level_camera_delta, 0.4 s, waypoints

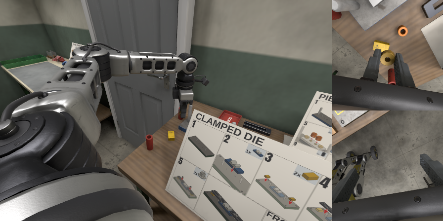R 493 153 -286, 0 100 0, 62 0 -79, 110. L 70 365 495, 0 100 -1, 6 -1 -100, 24. Base. Head 52 36. Camera 522, 0 58 81, 100 0 0

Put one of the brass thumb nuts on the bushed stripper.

R500500500 L582495557501467500476 E500500
